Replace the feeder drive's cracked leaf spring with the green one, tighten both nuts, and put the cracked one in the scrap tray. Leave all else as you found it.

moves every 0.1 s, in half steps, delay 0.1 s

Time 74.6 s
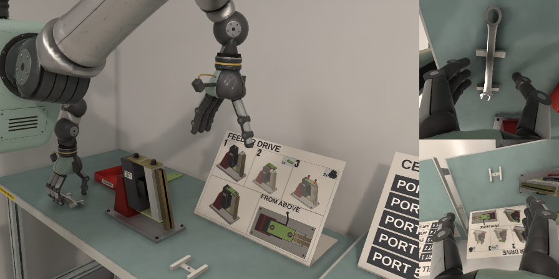C516 R510556464500600500429500571126t500425645i523574647m500574647r477574647e488470394 L388642551500600500566500575075t500552645i523459647m500460646r477460646e342536597

Lt500490500i500512500m500512500r500512500
Lt500490500i500512500m500512500r500512500
Lt500490500i500511500m500511500r500511500
Lt500489500i500505500m500505500r500505500
Lt500489500i500504500m500504500r500504500
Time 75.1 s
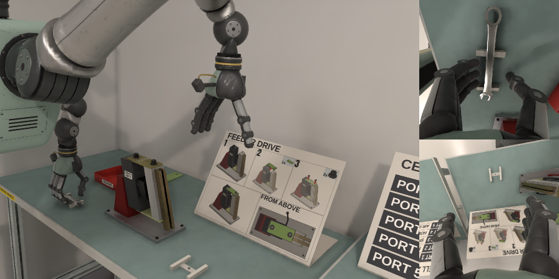C516 R510556464500600500429500571126t500425645i523574647m500574647r477574647e488470394 L388642551500600500566500575045t500539645i523476647m500476647r477476646e342536597

Lt500488500
Lt500488500i500502500
Lt500494498i500504499m500504499r500504499
Lt500499500i500501500m500501500r500501500
Lt500498500
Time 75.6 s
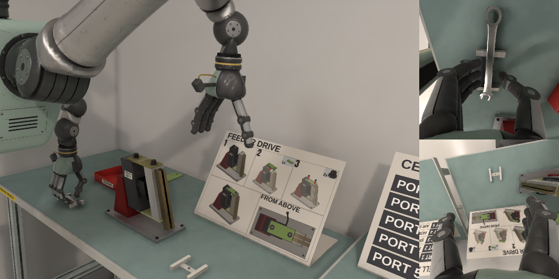C516 R510556464500600500429500571126t500425645i523574647m500574647r477574647e488470394 L388642551500600500566500575028t500525645i523480646m500480646r477480646e342536597

Lt500496499i500501500m500501500r500501500
L498498499t500489497i500505499m500505499r500504499
L498496499t500498500i500499500m500499500r500499500
hold
hold
L497498500
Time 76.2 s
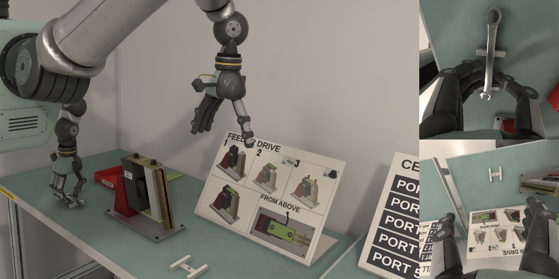C516 R510556464500600500429500571126t500425645i523574647m500574647r477574647e488470394 L388641551500600500566500575022t500521644i523481646m500481646r477480646e342536597

hold
L497498500
hold
L498498499
hold
L498498499
hold
L497496500
hold
